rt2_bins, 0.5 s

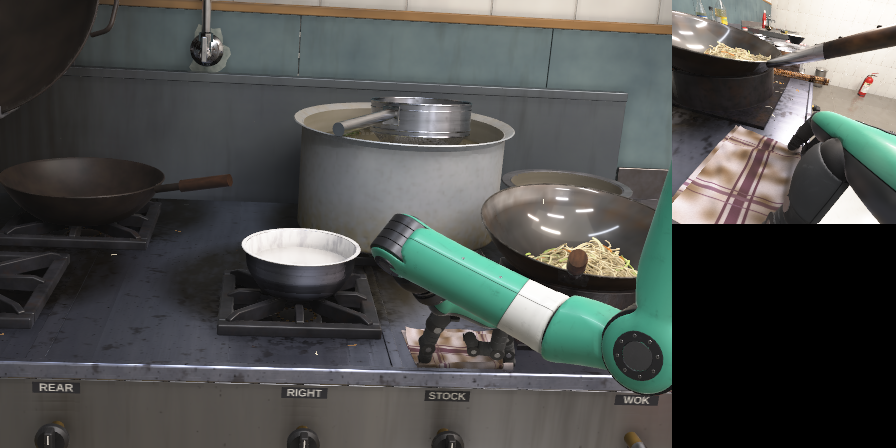R 476 -154 819, 25 -28 -93, -74 -67 0, 76, tips 22 -6 153, 22 126 154, 8 54 93. Camera -270 1067 1442, 62 -73 -29, -75 -66 6

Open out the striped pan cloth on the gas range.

0 127 130 129 128 128 128 102 128 128 128 128 123 129 128 128 128
